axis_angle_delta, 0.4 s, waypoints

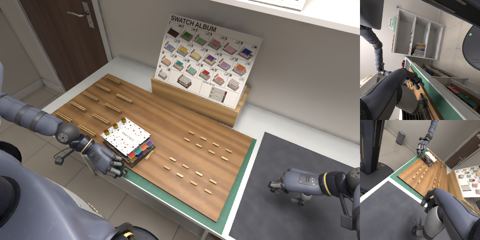R 465 -434 115, 0 0 -100, 0 100 0, 17, tips 17 24 107, 17 69 107, 6 43 74, -10 40 66, -22 39 60. L 315 114 37, 50 -35 -79, 45 88 -11, 29, tips 15 -25 124, 24 -69 126, 6 -69 125, -10 -41 66, -21 -39 60. Base. Camera 92 -241 748, 58 29 -76, 48 -87 3

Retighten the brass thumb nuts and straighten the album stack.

right position: 0.0 0.0 0.0; gripper: 1.7; thumb: 0.0 -0.1 0.0; index: 0.0 0.0 0.0; middle: 0.0 0.0 -0.1; ring: 0.0 0.0 -0.1; little: 0.0 0.0 -0.1
left position: 1.6 -0.7 -0.5; rotation: 0.01 0.00 1.00 1.4; gripper: 2.9; thumb: 0.0 0.0 0.1; ring: 0.0 0.0 0.0; little: 0.0 0.0 0.0
base: 0.0 0.0 0.0
